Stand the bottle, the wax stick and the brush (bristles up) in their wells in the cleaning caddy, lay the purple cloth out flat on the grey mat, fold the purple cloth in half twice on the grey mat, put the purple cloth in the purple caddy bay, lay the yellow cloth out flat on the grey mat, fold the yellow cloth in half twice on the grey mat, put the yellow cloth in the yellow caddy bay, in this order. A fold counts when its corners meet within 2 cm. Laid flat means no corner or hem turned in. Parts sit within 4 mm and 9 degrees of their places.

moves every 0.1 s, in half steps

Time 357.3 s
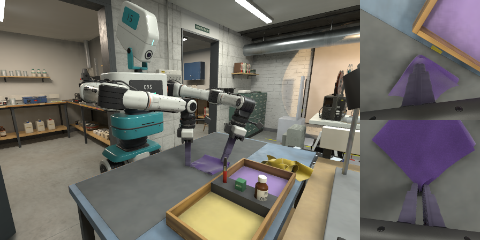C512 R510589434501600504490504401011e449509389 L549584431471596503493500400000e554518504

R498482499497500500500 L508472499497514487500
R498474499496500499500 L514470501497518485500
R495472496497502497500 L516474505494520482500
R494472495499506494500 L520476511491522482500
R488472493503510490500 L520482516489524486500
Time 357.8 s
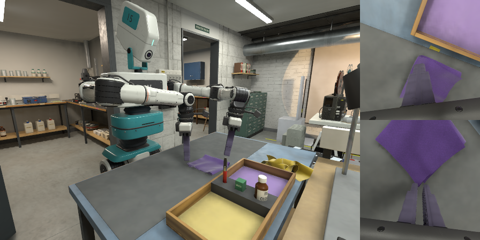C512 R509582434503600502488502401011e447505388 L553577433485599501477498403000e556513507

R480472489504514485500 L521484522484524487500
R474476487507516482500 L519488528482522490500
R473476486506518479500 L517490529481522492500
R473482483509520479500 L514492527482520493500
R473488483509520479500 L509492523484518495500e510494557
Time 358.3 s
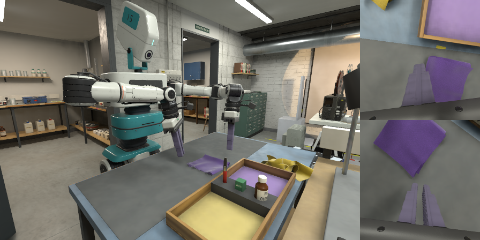C512 R502576430522597506473512404011e430503378 L558574440494599487456485412000e561513524

R471496482511520480500 L505496519488518496500
R470500480511520480500 L503498515490516497500
R470502480512520479500 L501500514490514497500
R470502480512522479500 L500500516490512497500
R469502478511522480500e409514495 L499498514490512497500
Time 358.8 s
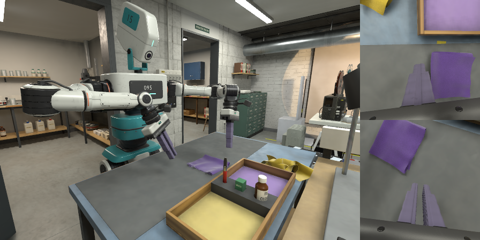C512 R493575424545589510458530415011e405509372 L559573445495597476441477422000e562513536

R469502478509520479500 L499500514493514497500
R472504480510518482500 L500502513493512497500
R474504484509516486500 L500500510494510498500
R483500489506512489500 L502498507496508499500
R491500492502506494500 L501500506497504500500
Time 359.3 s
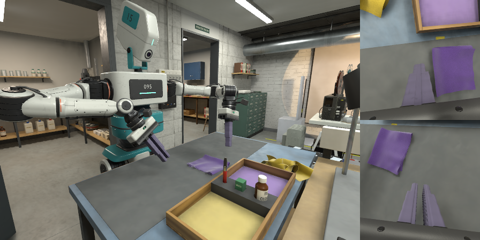C512 R487575419558581508451543424011e384513374 L559573448495595470434475430000e562513543

R497502495500502497500 L500502503
R498502499
hold
hold
R502500501504500498500
R502502504508500496500
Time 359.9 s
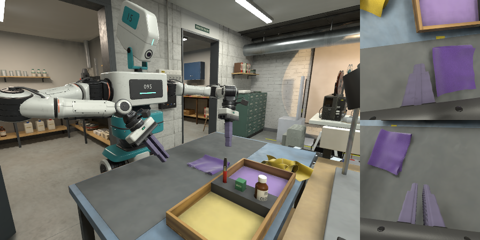C512 R487576419559580509451544425011e382513375 L559573448495595470434474430000e561513544

R504502508513500493500
R507504513520500491500
R507504516526500490500
R508504519529500487500
R506504521530500486500
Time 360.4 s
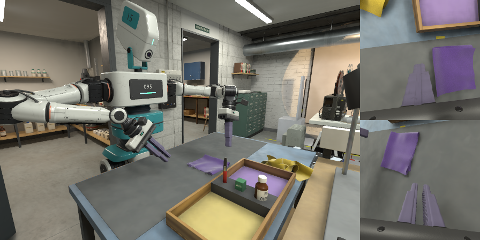C512 R488576423566571524456563436011e376515377 L559573448495595470434474430000e561513544

R506502521530500486500
R508500519530498486500
R508500519531498487500
R508500519531500487500
R507500516529500487500
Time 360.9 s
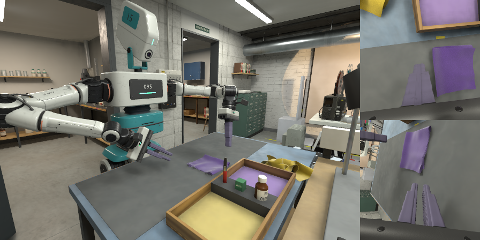C512 R490577428574552543466584457011e372518379 L559573448495595470434474430000e561513544

R507500513526500487500
R506498512522500489500
R502498510515500491500
R502498507509500495500
hold
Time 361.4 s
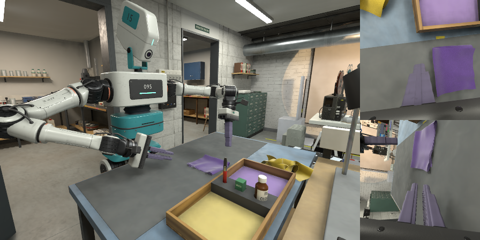C512 R492577431578537551473593473011e370527382 L559573448495595470434474430000e561513544

R500498500501500498500
R500498500
hold
L500500500498500499523
R501498498496500499500 L498500499
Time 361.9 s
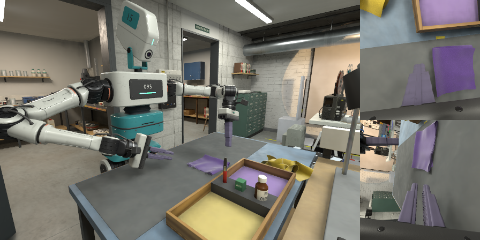C512 R492576431578536551474593474011e369527382 L559573448495595470434474430000e561513544

R502496494491500498500 L498502499
R503494487487500497500 L496504499496500502500
R505490481480502496500 L491506498493498502500
R505486478474502494500 L491508498492498501500
R506484474469500493500 L491508495492498501500
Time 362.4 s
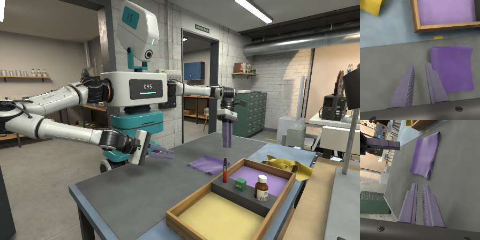C512 R493574427580541544477588459011e370522380 L557574448495594465434471431023e561514546

R507484469469502493500 L491508495492498501500
R507482469468502492500 L491508495492498501500
R507482472468502492500 L490508497492498501500
R509482474469502493500 L488508496492498501500
R508482471469502493500 L488508496492498501500
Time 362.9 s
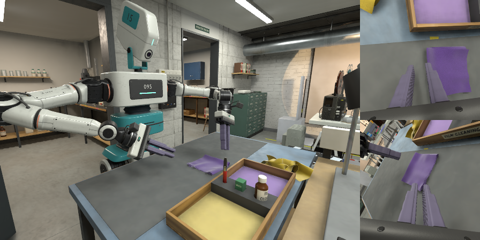C512 R495569419584546529482574435011e369516380 L554577446495591458436465432023e560516550

R508482468468502492500 L490510497492498501500
R507482469468502492500 L490510497490498502500
R507482469468502492500 L491508495490498502500
R510480469468502492500 L491510495492498501500
R511480470468502492500 L490510497490498500500
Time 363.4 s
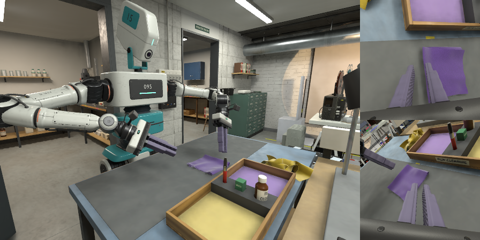C512 R497564411587547513486551416011e367518381 L552579445495587450438458434023e559518554

R510480469468502492500 L491510498492496501500
R508480471469502493500 L491508498492498501500
R508478471469502493500e503498497 L488506496492498501500
R510478472468502492500 L488506496492498501500
R508478471468502492500 L491506495492498501500
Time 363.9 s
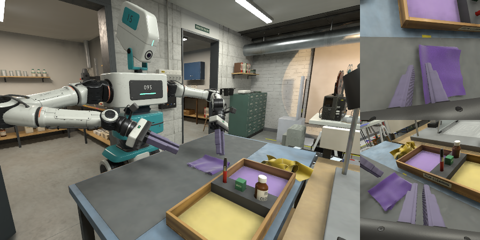C512 R499558403591542498487524404011e367519381 L549581444495582443440452436023e558521558

R509478474469502493500e498524506 L493508497492498501500
R506482477472500493500e493544515 L490508497492498501500
R505486478477502494500e490548518 L491506498492498501500
R504490483484502495500 L493506499
R502494491491500498500 L497504500497500500500
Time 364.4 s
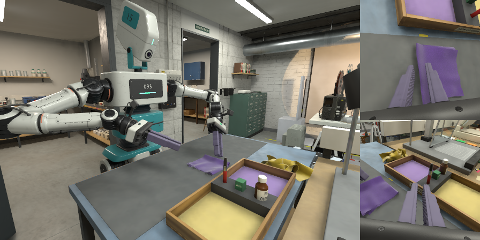C512 R501554397593535488487503401011e366528384 L547583444496578438441448439023e557521560

R501498496496500499500 L498502499
R501498498
hold
hold
L500502500
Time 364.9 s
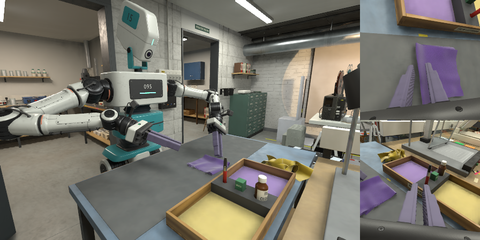C512 R501553396593534487487500401011e366528384 L546583443496577437441447439023e557521560

L498504499
L498508499
L498508499
L498508499
L500506500
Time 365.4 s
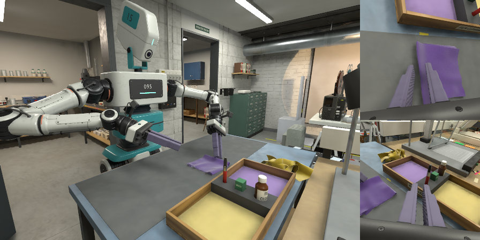C512 R501553396593534487487500401011e366528384 L546585443496577437441447439023e557522560

L500504500
hold
L502504501
L500500500
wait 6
L500500497
L498500496
L495500493
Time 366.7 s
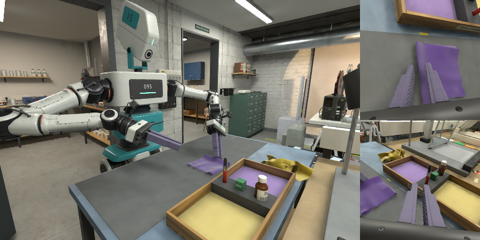C512 R501553396593534487487500401011e366528384 L546585443496577437441447439023e557523560

L494500492502500501500
L492500494
L495500493
L495500496
L497500497500498500500
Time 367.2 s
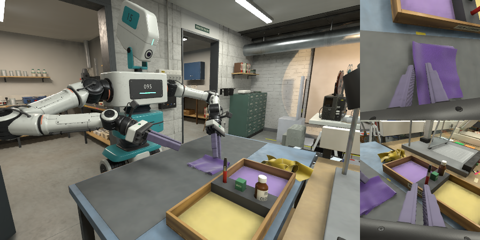C512 R501553396593534487487500401011e366528384 L544585441495578438441447439023e557523557

L497500497
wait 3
L500500500500500500497
L500500500500500500508
hold
hold
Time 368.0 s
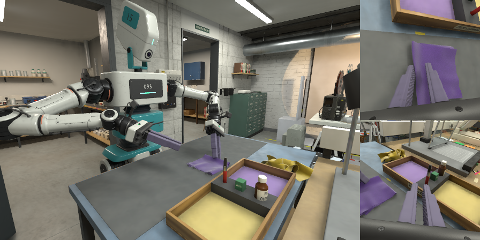C512 R501553396593534487487500401011e366528384 L544585441496578438442447438020e557523557

L500500500500500500497
hold
hold
L500500500500500500497
hold
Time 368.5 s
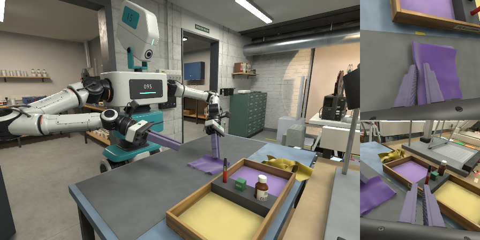C512 R501553396593534487487500401011e366528384 L544585441496578438442447438015e557523557

L500500500500500500497
hold
L500500500500500500497
hold
L500500500500500500497
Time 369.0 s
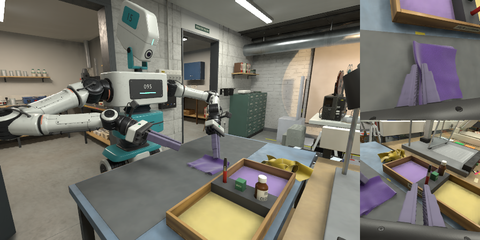C512 R501553396593534487487500401011e366528384 L544585441496578438442447438008e557523557

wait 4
L502502501
hold
L502502501
hold
L502502501
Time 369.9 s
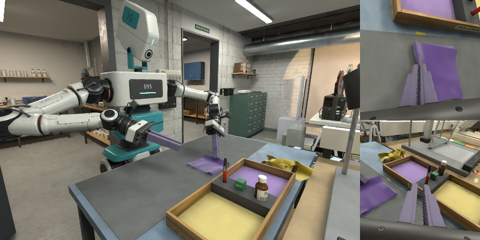C512 R501553396593534487487500401011e366528384 L544586441496578437442447438003e557523557

L503502503
L503502503
hold
L502502501
hold
L502502501
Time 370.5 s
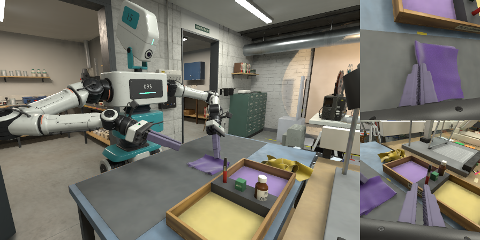C512 R501553396593534487487500401011e366528384 L544586441496578437442447438003e557523558

L503502503
hold
L502504501
L502504501
hold
L502502501
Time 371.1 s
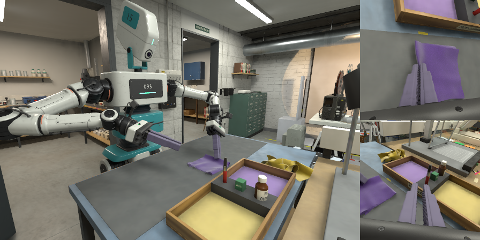C512 R501553396593534487487500401011e366528384 L545586442496578437442447438003e557523558

hold
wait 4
L500498500501500498497
L500496500
L500490497505500497500
L498484496508500494505
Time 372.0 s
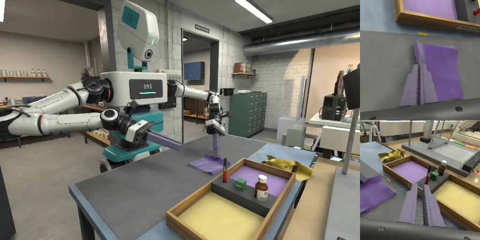C512 R501553396593534487487500401011e366528384 L545585442497579439441450437002e557523557

L497478495508500491500
L495474493508500491500
L495470491510500490500
L496470489510502490500
L492468488510502490500
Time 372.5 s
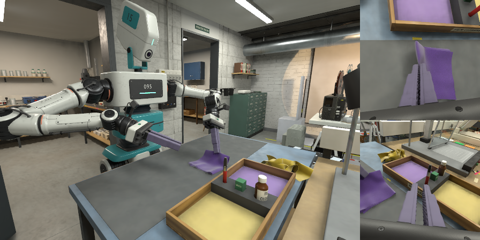C512 R501553396593534487487500401011e366528384 L544578440504584446437460434003e560521550

L487468487510500490500
L486466486510500490500
L486464486510500490500
L487468487509500492500
L490474490508500494500
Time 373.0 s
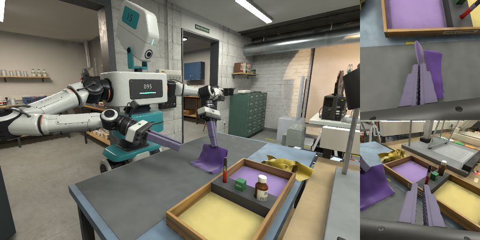C512 R501553396593534487486500401011e366528384 L540568436512588455434473430003e561516537

L495484493507500495500
L498490496503500497500
L498496499
hold
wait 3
L498498499501500498500
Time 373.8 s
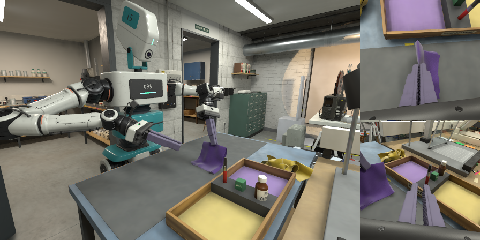C512 R501553396593534487487500401011e366528384 L539566435513589456433476430003e562515533

L497492495
L493484489503500497500
L490478484504500495500
L485472480505500497500
L482466478505500497500
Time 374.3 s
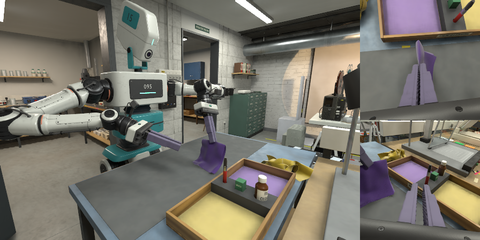C512 R501553396593534487486500401011e366528384 L537562432516590458433479429003e561512526

L481464476504500495500
L482462475504500495500
L489462473504500495500
L493464471503500497500
L494464469503500497500
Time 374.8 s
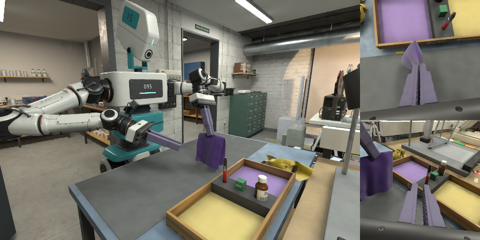C512 R501553396593534487486500401011e366528384 L533551424519591462432485428003e559505513

L494466469503500497500
L498470467
L505472465501500498500
L513480464501500498500
L522486461
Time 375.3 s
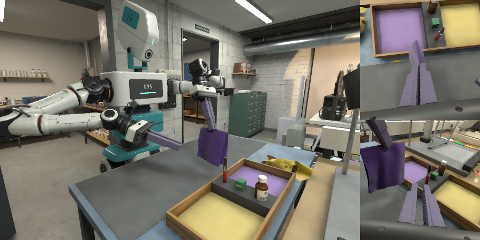C512 R501553396593534487486500401011e366528384 L534543415521591465432488428003e555500504

L528492456e488488477
L533496457
L534500458500500497500
L537500458
L538498456
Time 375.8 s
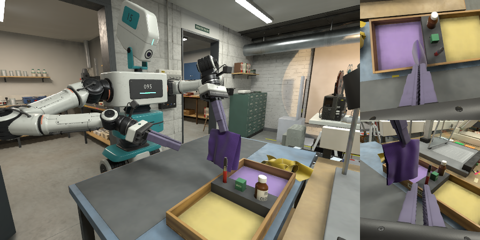C512 R501553396593534487486500401011e366528384 L543542403522591465432489428003e551499497

L538498456
L538500456
L538500456
L537500455500500497500
L535500454
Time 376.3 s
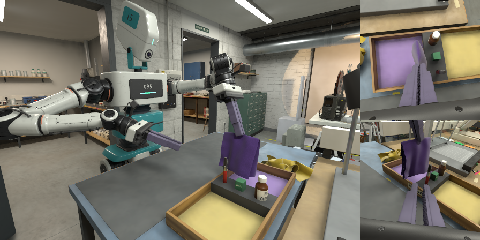C512 R501553396593534487486500401011e366528384 L552542393522591465432489428003e545498488

L533504460
L531506466
L524510471
L516516477
L510522485
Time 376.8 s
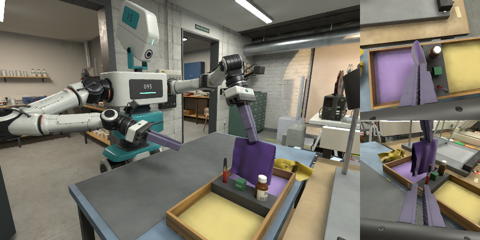C512 R501553396593534487486500401011e366528384 L561545382522591465432489428003e536498479

L506524489
L502522494
L500520497
L500514500
L500508500
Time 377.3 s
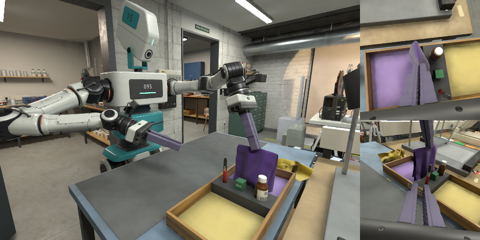C512 R501553396593534487487500401011e366528384 L561551381523591465431489428003e535501478

hold
hold
hold
hold
hold
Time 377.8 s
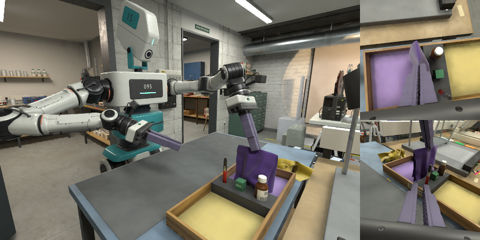C512 R501553396593534487487500401011e366528384 L561551381523591465431489428003e535502478

hold
L502500501
L503502503
L505508507
L506510508499500502500
L510512510
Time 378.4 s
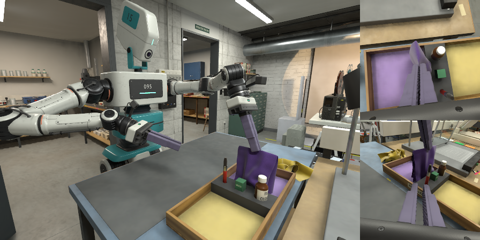C512 R501553396593534487487500401011e366528384 L562552382523591465432489428003e537503480

L510512513500500503500
L511512514497500503500
L513510513497500503500
L514510514496500505500e521502522
L511510514496500505500
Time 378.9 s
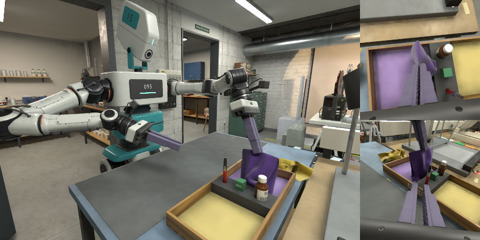C512 R501553396593534487487500401011e366528384 L566556385520591463432485428003e542505485

L511508514496500505500
L513510513496500505500
L514512511493500505500
L514512511493500505500
L514512511495500506500
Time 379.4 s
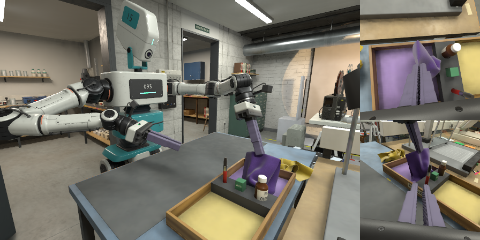C512 R501553396593534487487500401011e366528384 L569558389516589458433479429003e548508491

L513512513494500508500
L510516513492500506500
L511516514492500506500
L511512512495500506500
L509510508495500506500
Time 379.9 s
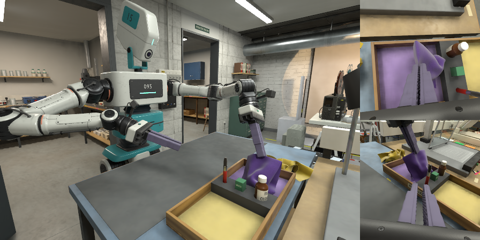C512 R501553396593534487487500401011e366528384 L573562393510588453434470431003e552512498

L506506505
L505504504499500502500
hold
hold
hold
hold
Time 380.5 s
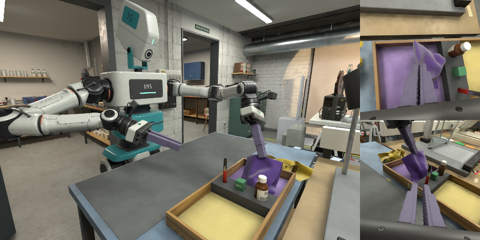C512 R501553396593534487487500401011e366528384 L574563393509587451435468431003e552514500

hold
hold
hold
hold
hold
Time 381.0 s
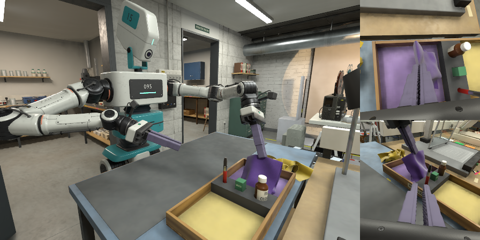C512 R501553396593534487487500401011e366528384 L574563393509587451435468431003e552513500

hold
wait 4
L498498499
L498496499501500498500
L497490497503500497500
L497484497504500495500
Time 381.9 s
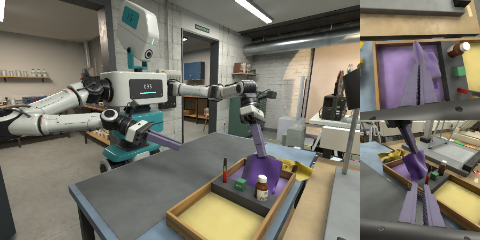C512 R501553396593534487487500401011e366528384 L573562393509587452435469431003e552513499

L495478496506500492500
L494474495508500494500
L492476494508500494500
L491478492508500494500
L490484490508500494500
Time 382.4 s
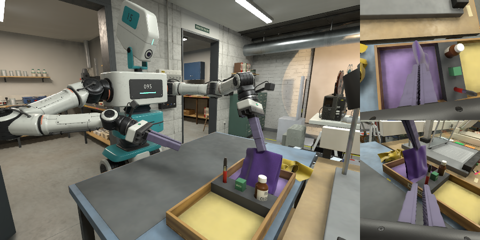C512 R501553396593534487487500401011e366528384 L571556392515590458433478429003e549507494

L489488488506500492500
L487492487506500492500
L487492487505500494500
L486490486505500494500
L486490486507500495500
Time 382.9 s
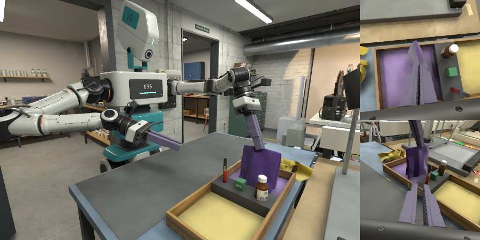C512 R501553396593534487487500401011e366528384 L568553388521591463432486428003e544504487

L487492487507500495500
L489494488504500495500
L494496492
L498498496501500498500
hold
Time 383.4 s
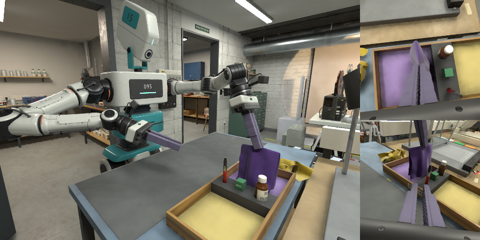C512 R501553396593534487487500401011e366528384 L566552385523591466432491428003e540502482

L498500499
hold
hold
hold
hold
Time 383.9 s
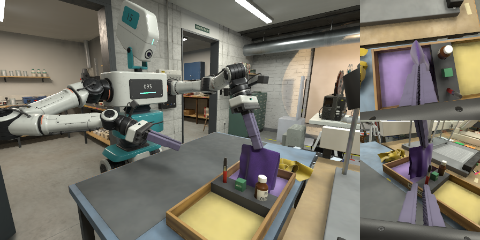C512 R501553396593534487487500401011e366528384 L565551385524591467432491428003e539502482

hold
hold
hold
L498502496
L495504493499500502500
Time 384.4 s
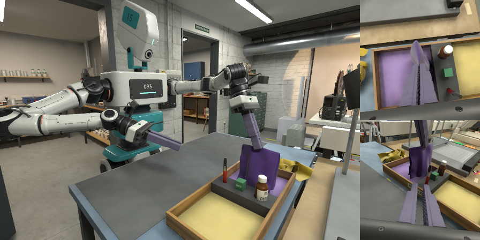C512 R501553396593534487487500401011e366528384 L565552385524591467432491428003e539502481

L492506491
L490508490
L489506488
L487504487499500502500
L487502487
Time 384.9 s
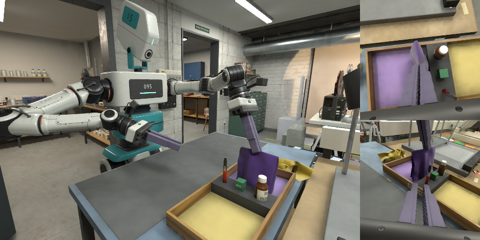C512 R501553396593534487487500401011e366528384 L563553382523591466432490428003e537503479

L487502487
L489500488
L487500487
L487502487
L489502488
